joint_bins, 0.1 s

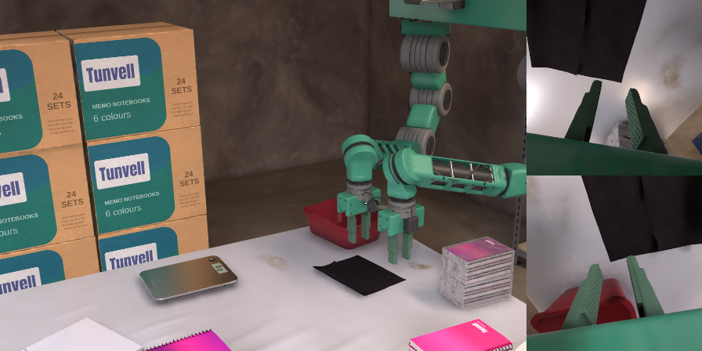R joints -31 -23 54 75 130 135 63, 366 -17 55, 0 0 -100, 99 13 0, 35. L joints -16 -47 70 79 135 128 68, 345 137 55, 1 -1 -100, -99 -13 0, 34. Torso joints 293. Base. Camera 1252 1371 790, -38 -87 -32, -91 42 -4

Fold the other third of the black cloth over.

127 132 119 125 131 117 135 85 126 133 119 125 133 117 138 84 128 128 128 128
